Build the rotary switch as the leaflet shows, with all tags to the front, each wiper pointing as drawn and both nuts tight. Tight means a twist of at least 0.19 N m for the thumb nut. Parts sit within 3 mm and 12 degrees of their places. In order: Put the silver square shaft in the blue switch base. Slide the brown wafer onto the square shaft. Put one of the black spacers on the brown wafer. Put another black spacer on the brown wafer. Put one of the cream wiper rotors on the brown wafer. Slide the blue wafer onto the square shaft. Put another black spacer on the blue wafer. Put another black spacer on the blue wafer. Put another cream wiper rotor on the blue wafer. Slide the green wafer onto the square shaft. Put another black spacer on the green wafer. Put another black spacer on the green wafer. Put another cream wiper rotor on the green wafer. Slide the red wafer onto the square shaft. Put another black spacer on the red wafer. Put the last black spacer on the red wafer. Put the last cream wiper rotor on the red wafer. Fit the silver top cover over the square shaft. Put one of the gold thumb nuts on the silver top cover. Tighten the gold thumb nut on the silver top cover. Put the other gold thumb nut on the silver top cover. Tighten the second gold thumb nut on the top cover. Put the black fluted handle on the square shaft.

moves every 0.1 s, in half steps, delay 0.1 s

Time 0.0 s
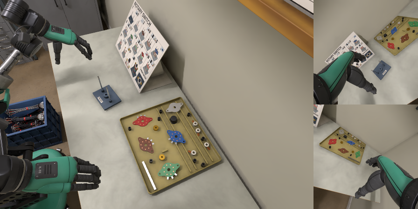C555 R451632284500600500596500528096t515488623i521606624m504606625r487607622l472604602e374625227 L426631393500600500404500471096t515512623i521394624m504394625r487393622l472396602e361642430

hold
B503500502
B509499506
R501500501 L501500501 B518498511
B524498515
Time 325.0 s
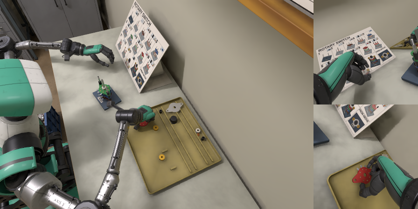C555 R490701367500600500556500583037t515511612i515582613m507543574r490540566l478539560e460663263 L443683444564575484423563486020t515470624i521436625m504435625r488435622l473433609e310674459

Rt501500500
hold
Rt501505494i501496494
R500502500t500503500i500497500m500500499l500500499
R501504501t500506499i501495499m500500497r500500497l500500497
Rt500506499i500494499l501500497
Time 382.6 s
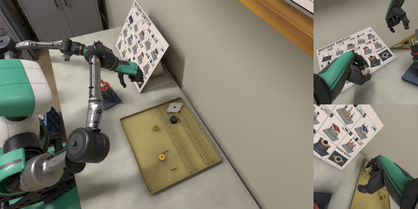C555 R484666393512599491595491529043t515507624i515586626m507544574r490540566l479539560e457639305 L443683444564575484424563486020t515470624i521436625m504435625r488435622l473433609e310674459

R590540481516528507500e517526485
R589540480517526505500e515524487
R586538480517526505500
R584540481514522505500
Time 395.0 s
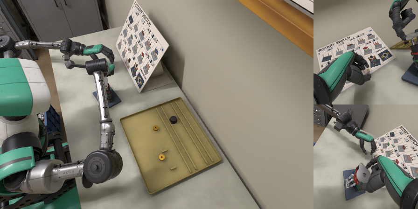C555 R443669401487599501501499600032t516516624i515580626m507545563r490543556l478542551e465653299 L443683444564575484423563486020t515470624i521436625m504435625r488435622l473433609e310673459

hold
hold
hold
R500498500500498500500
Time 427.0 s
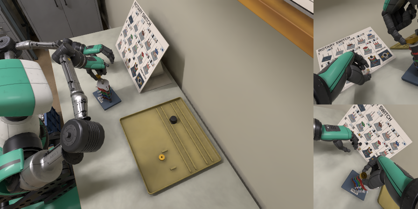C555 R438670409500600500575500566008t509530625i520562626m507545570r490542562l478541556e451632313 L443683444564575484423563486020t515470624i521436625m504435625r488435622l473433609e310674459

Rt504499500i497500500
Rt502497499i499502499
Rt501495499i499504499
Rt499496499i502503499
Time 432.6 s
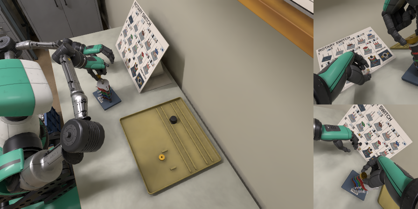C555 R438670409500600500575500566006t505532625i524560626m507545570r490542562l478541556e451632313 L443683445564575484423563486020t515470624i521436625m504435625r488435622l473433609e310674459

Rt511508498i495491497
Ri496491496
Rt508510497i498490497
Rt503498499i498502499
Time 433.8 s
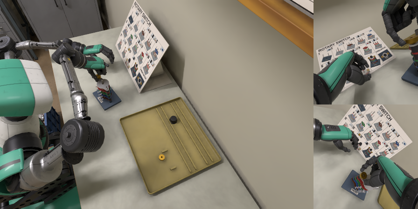C555 R438670409500600500575500566007t499531625i530560626m507545570r490542562l478541556e451632313 L443683444564575484423563486020t515470624i521436625m504435625r488435622l473433609e310674459

Rt509510499i494489497
Rt509505500i495492498
Ri495493498
Rt509504499i495493497
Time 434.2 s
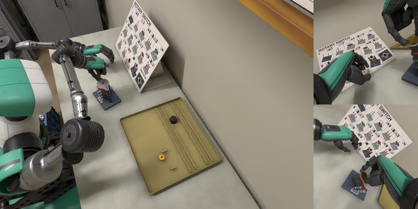C555 R438670409500600500575500566002t502535625i528558626m507545570r490542562l478541556e451632313 L443683444564575484424563486020t515470624i521436625m504435625r488435622l473433609e310674459

Rt510505499i494493497
Rt510505498i493493496
Rt510506498i493492497
Rt510508498i494491497
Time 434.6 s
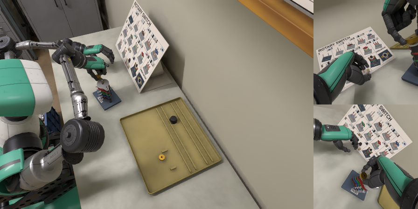C555 R438670409500600500575500566007t507531625i523561626m507545570r490542562l478541556e451632313 L443683444564575484423563486020t515470624i521436625m504435625r488435622l473433609e310674459

Rt510509498i496491497
hold
Rt503499499i498501499
Rt501496499i499504499
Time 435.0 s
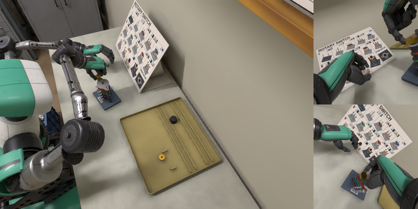C555 R438670409500600500575500566010t514529625i516562626m507545570r490542562l478541556e451632313 L443683444564575484423563486020t515470624i521436625m504435625r488435622l473433609e310674459

Rt501495500i500504500
Rt497497500i504502500
Rt490501500i509499500
Rt486505500i513495500
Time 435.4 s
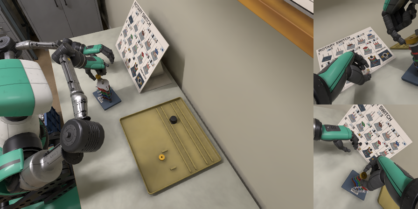C555 R438670409500600500575500566016t510525625i520566626m507545570r490542562l478541556e451632313 L443683444564575484424563486020t515470624i521436625m504435625r488435622l473433609e310674459

R500500500t487508500i512493500
Rt495508500i505492500
Rt503510500i498491499
Rt508511499i493489497
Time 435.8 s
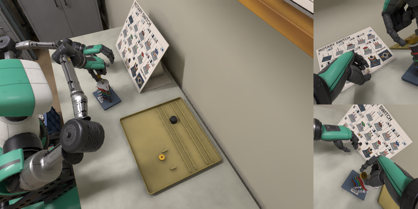C555 R438670409500600500575500566005t499532625i530558626m507545570r490542562l478541556e451632313 L443683444564575484423563486020t515470624i521436625m504435625r488435622l473433609e310674459

Rt509507500i494492498
hold
Rt509504499i496493497
Rt509505499i495493497
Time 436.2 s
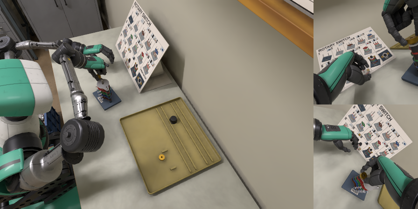C555 R438670409500600500575500566002t502534625i527558626m507545570r490542562l478541556e451632313 L443683444564575484424563486020t515470624i521436625m504435625r488435622l473433609e310674459

Rt510505498i494493496
Rt511506498i494493497
Rt511507498i494492497
Rt510508498i495492497
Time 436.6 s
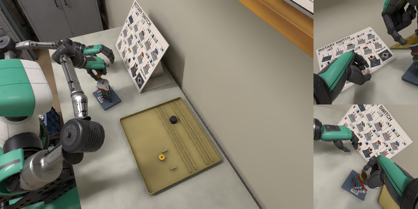C555 R438670409500600500575500566007t508530625i522561626m507545570r490542562l478541556e451632313 L443683444564575484423563486020t515470624i521436625m504435625r488435622l473433609e310674459

Rt509509498i496491497
Rt504499500i497500500
Rt502497500i499503500
Rt501495499i500505499
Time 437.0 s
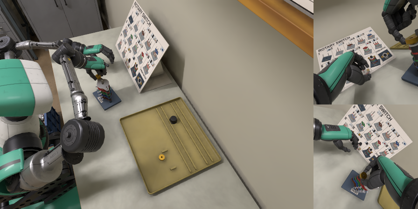C555 R438670409500600500575500566011t513528625i515563626m507545570r490542562l478541556e451632313 L443683444564575484423563486020t515470624i521436625m504435625r488435622l473433609e310674459

Rt499497499i503503499
Rt493499500i508501500
Rt487504500i512496500
Rt486507500i512493500
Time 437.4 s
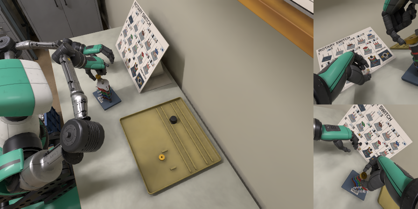C555 R438670409500600500575500566016t510524625i521566626m507545570r490542562l478541556e451632313 L443683444564575484423563486020t515470624i521436625m504435625r488435622l473433609e310674459

Rt491508500i507492500
Rt500509500i501492499
Rt507511499i496490498
Rt509511499i494489497
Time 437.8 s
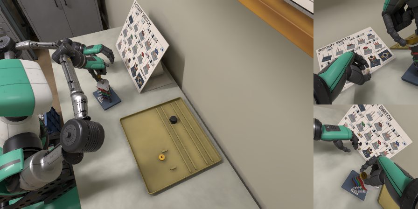C555 R438670409500600500575500566003t500534625i530558626m507545570r490542562l478541556e451632313 L443683444564575484423563486020t515470624i521436625m504435625r488435622l473433609e310674459

Rt508505500i494492498
Rt508504500
Rt509504499i494493497
Rt510505499i494493497
Rt511505498i494493496
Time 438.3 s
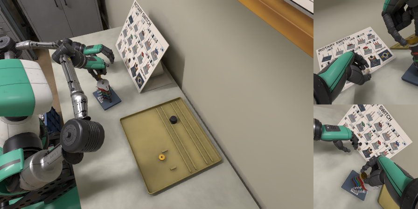C555 R438670409500600500575500566003t503534625i526558626m507545570r490542562l478541556e451632313 L443683444564575484423563486020t515470624i521436625m504435625r488435622l473433609e310674459

Rt511506498i494492497
Rt511508498i495492497
Rt510509498i495491497
hold
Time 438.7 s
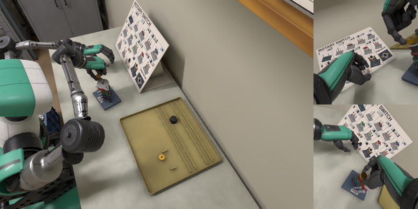C555 R438670409500600500575500566009t509529625i519562626m507545570r490542562l478541556e451632313 L443683444564575484423563486020t515470624i521436625m504435625r488435622l473433609e310674459

Rt504498499i498501499
Rt502496499i500504499
Rt500496500i501504500
Rt495498500i505502500
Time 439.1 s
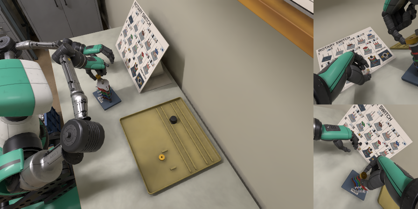C555 R438670409500600500575500566013t514526624i515564626m507545570r490542562l478541556e451632313 L443683444564575484423563486020t515470624i521436625m504435625r488435622l473433609e310674459

Rt489502500i510498500
Rt486507500i513494500
Rt489508500i510492500
Rt497509500i504492500
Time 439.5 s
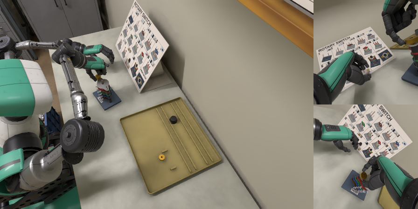C555 R438670409500600500575500566013t504526625i525564626m507545570r490542562l478541556e451632313 L443683444564575484423563486020t515470624i521436625m504435625r488435622l473433609e310674459

Rt504510499i497491498
Rt508510499i494490497
Rt509506500i495492498
hold
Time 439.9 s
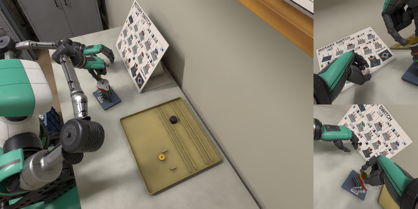C555 R438670409500600500575500566001t501535624i528557626m507545570r490542562l478541556e451632313 L443683444564575484423563486020t515470624i521436625m504435625r488435622l473433609e310674459

Rt509504500i495493498
Rt510505499i494493497
Rt510505498i493493496
Rt511506498i494493496
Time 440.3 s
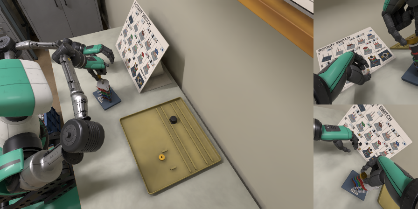C555 R438670409500600500575500566004t504533625i525559627m507545570r490542562l478541556e451632313 L443683444564575484423563486020t515470624i521436625m504435625r488435622l473433609e310674459

R499500499t511507498i495492497
Ri496491497
Rt509509497i497491497
Rt504499500i497501500
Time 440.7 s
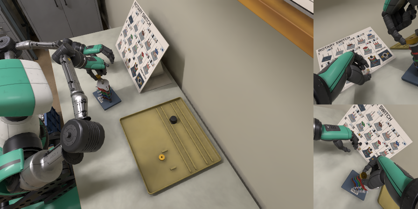C555 R438670409500600500575500566009t511529625i518562626m507545570r490542562l478541556e451632313 L443683444564575484423563486020t515470624i521436625m504435625r488435622l473433609e310674459

Rt502496500i498503500
Rt501495500i500505500
Rt497497500i503503500
Rt492500500i509500500
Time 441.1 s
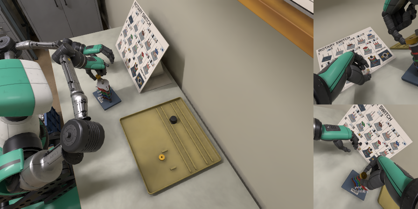C555 R438670409500600500575500566014t514526625i515565626m507545570r490542562l478541556e451632313 L443683444564575484424563486020t515470624i521436625m504435625r488435622l473433609e310674459

Rt487505500i513495500
Rt487508500i512493500
Rt493508499i506492499
Rt501509499i499491498
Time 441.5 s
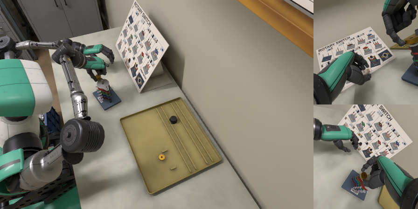C555 R438670409500600500575500566011t502528625i528562626m507545570r490542562l478541556e451632313 L443683444564575484423563486020t515470624i521436625m504435625r488435622l473433609e310674459

Rt508510499i495490497
Rt508509499i494490497
Rt508505500i494492498
Rt509504500i495493498
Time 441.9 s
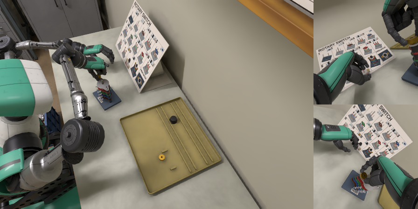C555 R438670409500600500575500566000t502535624i529557626m507545570r490542562l478541556e451632313 L443683444564575484423563486020t515470624i521436625m504435625r488435622l473433609e310674459

Rt509504499i494493497
Rt510505499i494493497
Rt511505498i494493496
Rt511507498i495492497
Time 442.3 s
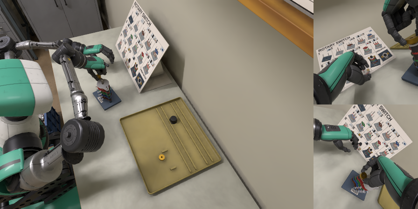C555 R438670409500600500575500566005t504532625i524560626m507545570r490542562l478541556e451632313 L443683445564575484423563486020t515470624i521436625m504435625r488435622l473433609e310674459

Rt511508498i495491497
hold
Rt508510497
Rt503498499i498502499
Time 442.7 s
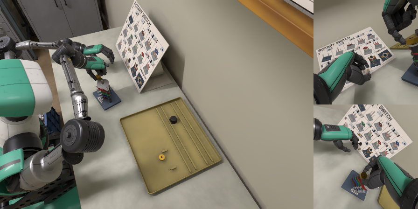C555 R438670409500600500575500566010t511529625i517562626m507545570r490542562l478541556e451632313 L443683444564575484423563486020t515470624i521436625m504435625r488435622l473433609e310674459

Rt502495499i499504499
Rt500496500i501504500
Rt494498500i506501500
Rt488503500i511497500
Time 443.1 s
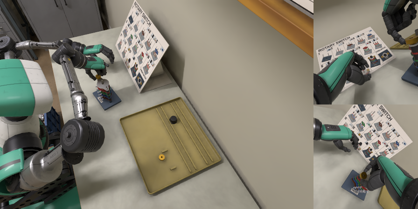C555 R438670409500600500575500566015t514525624i516566625m507545570r490542562l478541556e451632313 L443683444564575484423563486020t515470624i521436625m504435625r488435622l473433609e310674459

Rt486507500i513493500
Rt490508500i509493500
Rt498509500i502492499
Rt506510500i496490498
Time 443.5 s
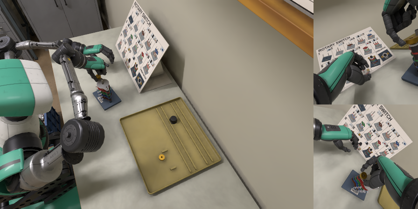C555 R438670409500600500575500566008t499530625i530561626m507545570r490542562l478541556e451632313 L443683444564575484423563486020t515470624i521436625m504435625r488435622l473433609e310674459

Rt509510499i494489497
Rt509505500i495492498
Ri495493498
Rt509504499i494493497
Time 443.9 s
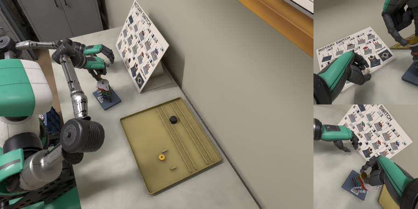C555 R438670409500600500575500566001t502535625i528557626m507545570r490542562l478541556e451632313 L443683445564575484424563486020t515470624i521436625m504435625r488435622l473433609e310674459

Rt510505499i494493497
Rt510506498i494493496
Rt510507498i494492497
R499500499t511508498i495492497
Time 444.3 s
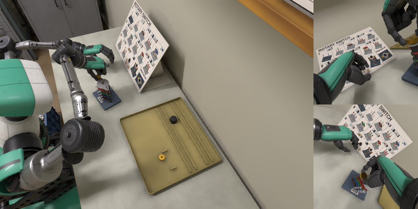C555 R438670409500600500575500566007t506531625i523561626m507545570r490542562l478541556e451632313 L443683444564575484423563486020t515470624i521436625m504435625r488435622l473433609e310674459

Rt510509497i496491497
Ri497490497
Rt503499499i497501499
Rt502496500i499504500
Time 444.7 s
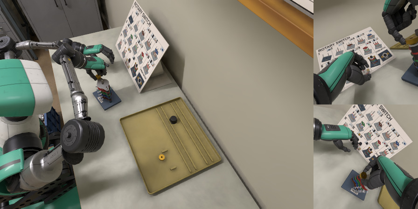C555 R438670409500600500575500566010t513529625i517562626m507545570r490542562l478541556e451632313 L443683444564575484423563486020t515470624i521436625m504435625r488435622l473433609e310674459

Rt500496500i500504500
Rt496497500i504502500
Rt490501500i509499500
Rt486505500i513495500
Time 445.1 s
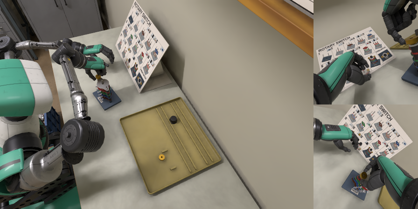C555 R438670409500600500575500566016t513525625i516566626m507545570r490542562l478541556e451632313 L443683444564575484424563486020t515470624i521436625m504435625r488435622l473433609e310674459

Rt488508500i512493500
Rt495508500i506492499
Rt503510499i498491498
Rt508511499i494490497
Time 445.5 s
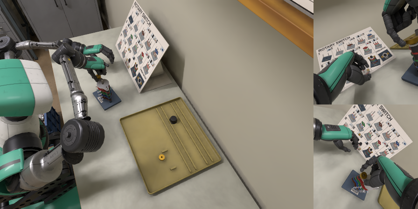C555 R438670409500600500575500566006t499531625i531559626m507545570r490542562l478541556e451632313 L443683444564575484423563486020t515470624i521436625m504435625r488435622l473433609e310674459

Rt509507500i494492498
hold
Rt509504500i495493498
Rt509505499i494493497
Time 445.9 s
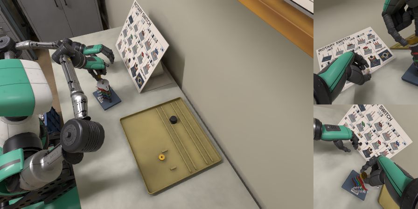C555 R438670409500600500575500566002t502535625i527557626m507545570r490542562l478541556e451632313 L443683444564575484424563486020t515470624i521436625m504435625r488435622l473433609e310674459

Rt510505498
Rt510506498i494493497
Rt511507498i495492497
Rt510508498i494492497
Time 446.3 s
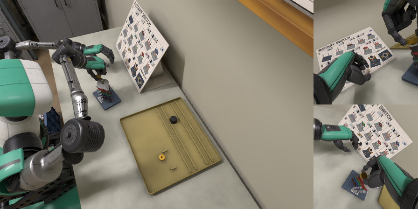C555 R438670409500600500575500566006t506531625i523560626m507545570r490542562l478541556e451632313 L443683445564575484423563486020t515470624i521436625m504435625r488435622l473433609e310674459

Rt509509498
Rt504499499i496500499
Rt502497499i499502499
Rt501495500i500504500
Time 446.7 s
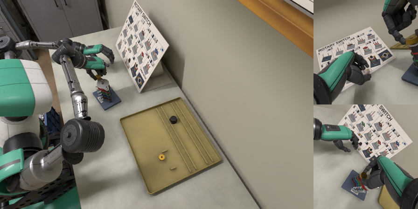C555 R438670409500600500575500566010t513529625i516563626m507545570r490542562l478541556e451632313 L443683444564575484423563486020t515470624i521436625m504435625r488435622l473433609e310674459

Rt499497500i503503500
Rt493499500i508501500
Rt487504500i512496500
Rt486507500i512493500
